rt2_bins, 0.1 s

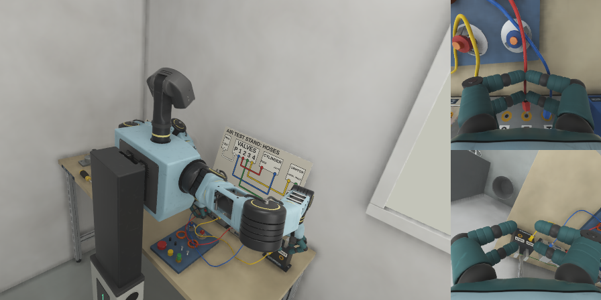R 270 -450 220, 0 0 -100, -50 87 0, 22, tips 19 -19 109, 19 19 109, -19 19 109, -19 -19 109. L 317 13 46, 5 0 -100, 2 100 0, 0, tips 19 6 110, 19 -8 110, -19 -8 110, -19 7 110. Base. Camera -439 -681 856, 72 57 -39, 66 -73 15

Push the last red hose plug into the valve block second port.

0 128 128 128 128 128 128 204 128 128 128 128 128 128 128 128 128 128 128 128 128 128 128 128 128 128 255 128 128 128 128 128 128 128 128 128 128 128 128 128 128 128
